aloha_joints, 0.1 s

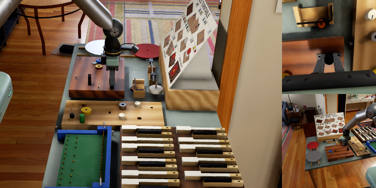R joints -41 42 -20 100 20 42 11, 520 237 829, 0 0 -100, 1 -100 0, 22. Torso joints 485. Base. Camera 544 -1274 1673, 5 86 -51, 100 -3 5
[-0.711, 0.727, -0.342, 1.739, 0.341, 0.734, 0.187, 0.20, 0.485, 0.000, 0.000, 0.000]

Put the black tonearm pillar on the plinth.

[-0.711, 0.729, -0.341, 1.739, 0.342, 0.733, 0.186, 0.34, 0.485, 0.000, 0.000, 0.000]
